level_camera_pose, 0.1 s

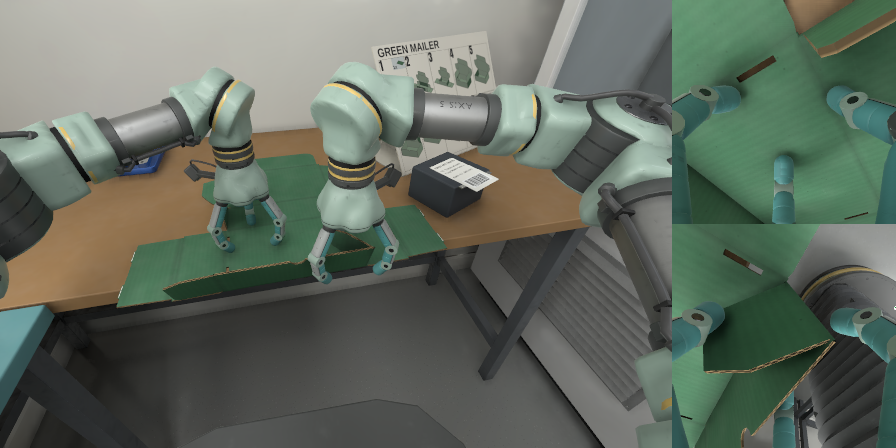R 20 359 358, 0 100 0, 23 0 -97, 85, tips 0 -57 146, 41 24 146, -40 23 146. L -156 384 452, 0 100 0, -23 0 97, 74, tips 0 45 147, 39 -23 147, -39 -23 147. Base. Camera 402, 0 62 78, 100 0 0
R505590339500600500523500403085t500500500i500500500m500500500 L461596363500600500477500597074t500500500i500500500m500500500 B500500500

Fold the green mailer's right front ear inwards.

R503589341500600500523500403071i490494500m510494500 L461599363500600500477500597077i499498502m498495501
